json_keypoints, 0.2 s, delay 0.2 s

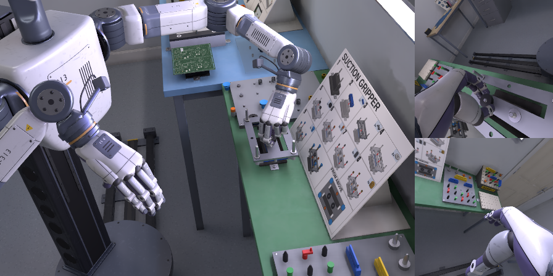R 478 -262 1128, 0 0 -100, 100 0 0, 96, tips 15 -12 123, 21 106 124, 4 106 125, -13 107 122, -28 104 102. L 565 224 899, 0 -1 -100, 11 99 -1, 19, tips 20 -30 124, 23 -65 125, 5 -63 125, -10 -43 56, -22 -41 51. Base. Camera 934 -709 1754, -40 65 -64, 89 45 -10
{"right": {"points": [478.3, -262.3, 1248.4, 420.2, -262.4, 1128.5, 536.2, -262.4, 1128.4], "thumb": [15.0, -12.0, 123.1], "index": [21.1, 105.7, 124.2], "middle": [4.0, 106.2, 125.3], "ring": [-12.5, 106.7, 121.6], "little": [-28.1, 104.4, 102.2]}, "left": {"points": [565.1, 224.3, 1019.3, 566.8, 243.1, 899.2, 562.5, 204.2, 899.4], "thumb": [20.1, -30.2, 123.6], "index": [23.2, -65.2, 125.0], "middle": [5.0, -63.4, 124.7], "ring": [-10.1, -43.2, 55.5], "little": [-21.9, -41.4, 50.9]}, "base": [0.0, 0.0, 0.000]}

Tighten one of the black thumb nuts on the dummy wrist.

{"right": {"points": [477.9, -262.3, 1248.7, 419.9, -262.3, 1128.7, 535.9, -262.3, 1128.7], "thumb": [14.9, -11.9, 123.1], "index": [21.1, 105.6, 124.3], "middle": [3.9, 106.2, 125.3], "ring": [-12.6, 106.7, 121.6]}, "left": {"points": [563.9, 224.0, 1019.3, 566.2, 245.0, 899.4, 561.3, 203.2, 899.3], "thumb": [20.4, -27.8, 123.7], "index": [23.2, -67.3, 125.0], "middle": [4.6, -65.6, 124.9], "ring": [-10.3, -43.5, 55.3], "little": [-21.4, -41.1, 50.9]}, "base": [0.0, -0.1, 0.000]}
